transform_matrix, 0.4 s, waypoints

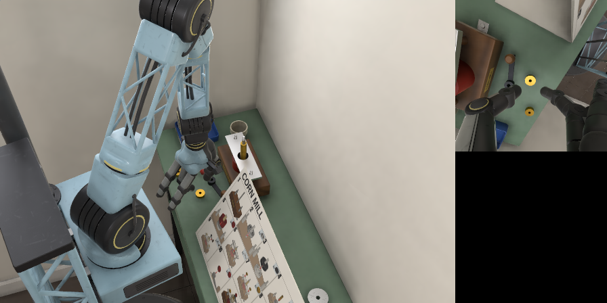R 371 195 81, 1 0 -100, -98 -18 -1, 37, tips 0 -31 175, 30 122 160, 0 29 178, -30 120 161. Camera -52 -772 1482, 30 56 -77, 88 -48 -1
matrix: 0.182 -0.983 0.006 0.371 -0.983 -0.182 0.003 0.195 -0.002 -0.006 -1.000 0.081; gripper: 0.037; thumb: 0.000 -0.031 0.175; index: 0.030 0.122 0.160; middle: 0.000 0.029 0.178; ring: -0.030 0.120 0.161

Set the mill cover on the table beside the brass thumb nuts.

matrix: 0.183 -0.983 0.002 0.371 -0.983 -0.183 0.004 0.195 -0.004 -0.003 -1.000 0.081; gripper: 0.039; thumb: 0.000 -0.034 0.177; index: 0.030 0.126 0.156; middle: 0.000 0.031 0.179; ring: -0.030 0.123 0.158
